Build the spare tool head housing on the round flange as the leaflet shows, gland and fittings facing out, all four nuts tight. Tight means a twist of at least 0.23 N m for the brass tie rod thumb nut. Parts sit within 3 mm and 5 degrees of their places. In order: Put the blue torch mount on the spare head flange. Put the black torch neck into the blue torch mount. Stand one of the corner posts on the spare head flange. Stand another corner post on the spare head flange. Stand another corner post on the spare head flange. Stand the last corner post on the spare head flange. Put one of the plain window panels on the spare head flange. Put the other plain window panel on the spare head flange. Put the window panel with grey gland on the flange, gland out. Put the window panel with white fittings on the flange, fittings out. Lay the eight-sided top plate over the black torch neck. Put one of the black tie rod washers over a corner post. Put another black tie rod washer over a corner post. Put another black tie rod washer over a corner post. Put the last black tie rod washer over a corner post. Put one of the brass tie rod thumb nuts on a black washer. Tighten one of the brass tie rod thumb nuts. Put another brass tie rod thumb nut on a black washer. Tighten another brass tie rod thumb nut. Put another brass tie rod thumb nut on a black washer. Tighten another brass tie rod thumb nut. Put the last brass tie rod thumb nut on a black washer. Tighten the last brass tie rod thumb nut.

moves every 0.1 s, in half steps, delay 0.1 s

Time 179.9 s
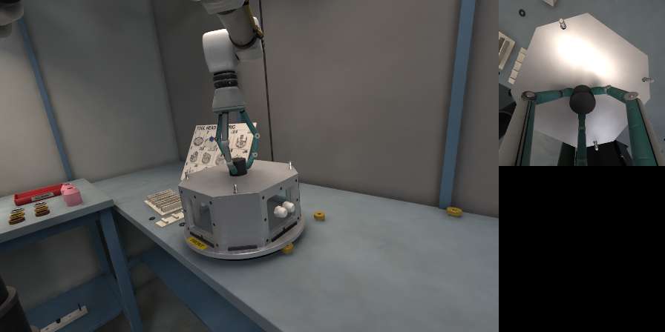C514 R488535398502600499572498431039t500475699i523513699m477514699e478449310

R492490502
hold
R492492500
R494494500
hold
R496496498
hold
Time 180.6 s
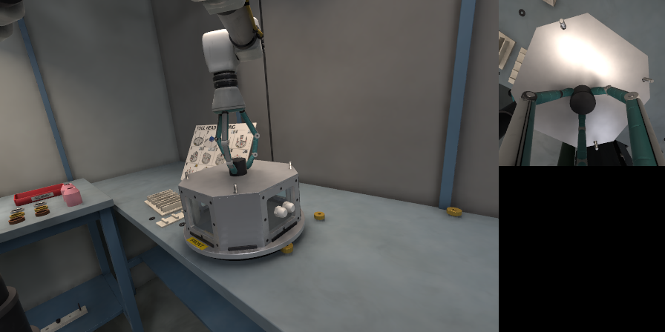C514 R488535398502600499572498431039t500475699i523513699m477514699e478449310

R494494502
R492492504
R492492506
R492490506
R496490502t500533488
hold
R496492498
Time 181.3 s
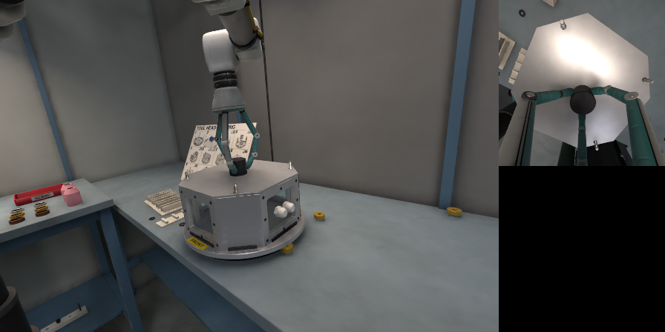C514 R488535398502600499572498431039t500475699i523513699m477514699e478449311

R496494498
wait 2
R496502500t500533489
Rt500520494i459475480m530483488
Rt500498503i486491498m514493499
R496500500t500465507i520511506m481511506
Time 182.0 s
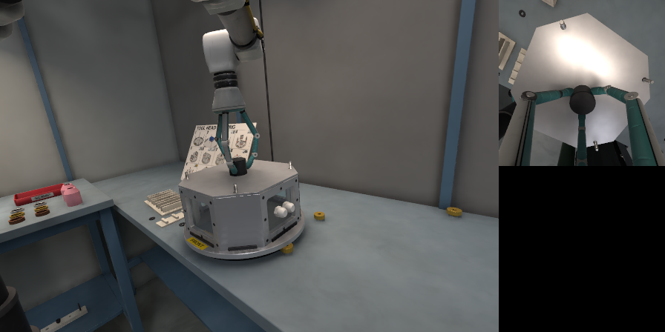C514 R488535398502600499572498431041t500474700i523513699m476514699e478448311

Rt500445505i552530503m449530503
Rt500444497i546527501m454527501
Rt500471495i534520494m465520494
Rt500484495i517510495m484509495
hold
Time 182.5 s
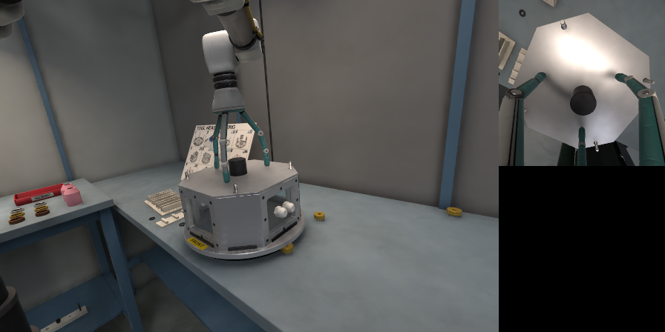C514 R488536398502600499572498431165t500410701i576543701m423544701e478449311

Rt500498499i501501499m499501499
R498488498t500507500i492496500m506497500
R498478498t500512500i489494500m510494500
R498456498t500511500i490494500m510494500
R496438500t500511500i490494500m509494500
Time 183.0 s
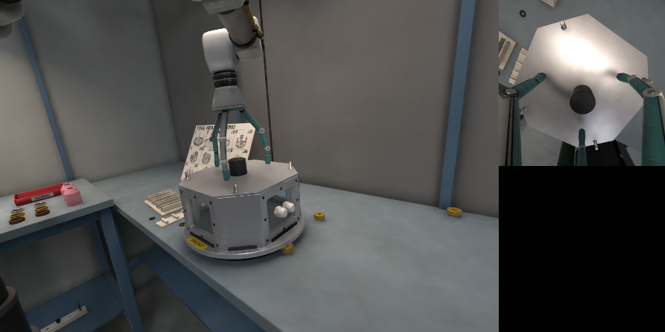C514 R488534398502600499572498431156t500415700i573542700m427542700e478448311

R484434518t500511500i490494500m509494500
R465442545t500511500i490494500m510495500
R444464583t500511500i490494500m510495500
R428484617t500511500i490494500m510495500
R417506638t500511500i490494500m510494500
